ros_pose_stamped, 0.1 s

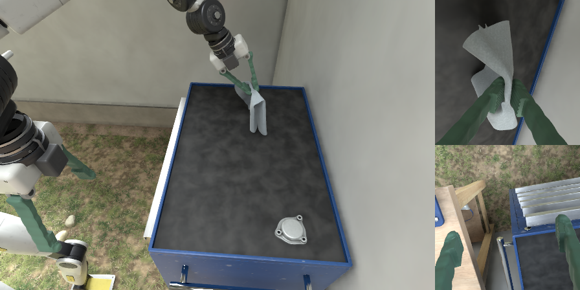R 434 -16 197, 0 0 -100, 0 100 0, 124. L 770 435 147, 54 6 -84, 84 8 54, 3. Camera 711 -218 599, -5 67 -74, 100 7 0
right_pose: {position: {x: 0.4337, y: -0.0164, z: 0.1969}, orientation: {x: -0.001, y: -1.000, z: -0.001, w: 0.001}}
right_gripper: {position: 0.1240}
left_pose: {position: {x: 0.7703, y: 0.4348, z: 0.1466}, orientation: {x: 0.646, y: 0.709, z: 0.213, w: 0.189}}
left_gripper: {position: 0.0035}

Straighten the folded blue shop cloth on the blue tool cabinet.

right_pose: {position: {x: 0.4335, y: -0.0159, z: 0.1971}, orientation: {x: -0.001, y: -1.000, z: -0.001, w: 0.001}}
left_pose: {position: {x: 0.7375, y: 0.4316, z: 0.1247}, orientation: {x: 0.636, y: 0.692, z: 0.254, w: 0.229}}
left_gripper: {position: 0.0047}
